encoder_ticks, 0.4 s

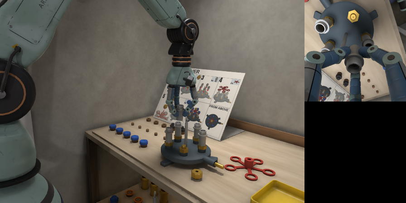R joints 5 17 105 1 50 -124, 449 -38 173, -1 0 -100, -48 88 1, 16, tips 0 -17 146, 13 7 146, -14 9 147. Torso joints 255. Camera -91 -538 379, 63 74 -23, 76 -65 0
2104,2238,3242,2062,2616,635,16,0,-17,146,13,7,146,-14,9,147,255

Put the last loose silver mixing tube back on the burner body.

2165,2280,3308,2072,2512,566,2,0,-6,141,0,0,139,-1,-1,139,255
